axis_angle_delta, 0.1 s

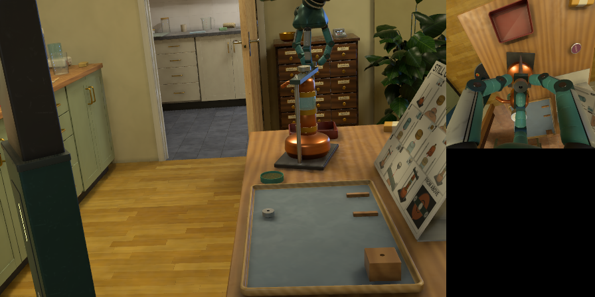R 650 -54 261, 0 0 -100, 14 -99 0, 35, tips 0 -26 153, 22 13 152, -22 12 152. Base. Camera -284 -1184 484, 46 83 -30, 86 -50 -9

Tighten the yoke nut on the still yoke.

position: 0.0 0.0 0.0; rotation: -0.19 0.17 -0.97 0.2; gripper: 2.9; thumb: 0.0 0.6 0.0; index: -0.3 -0.2 0.1; middle: 0.4 -0.2 0.1
base: 0.0 0.0 0.0
